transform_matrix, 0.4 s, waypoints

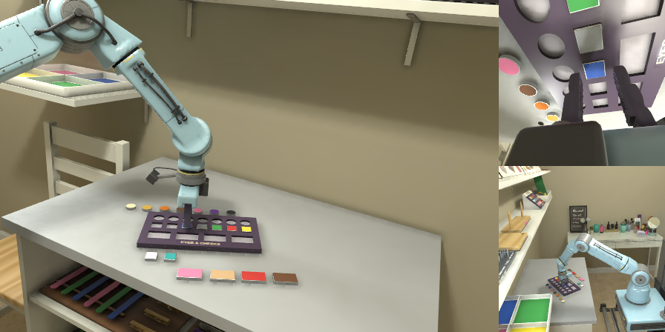R 558 -291 38, 0 0 -100, -86 -51 0, 33. Camera -145 -758 478, 86 39 -34, 45 -89 10
matrix: 0.513 -0.858 -0.004 0.558 -0.858 -0.513 0.001 -0.291 -0.002 0.003 -1.000 0.038; gripper: 0.033

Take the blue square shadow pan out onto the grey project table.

matrix: 0.512 -0.859 -0.002 0.556 -0.859 -0.512 -0.001 -0.291 0.000 0.002 -1.000 0.026
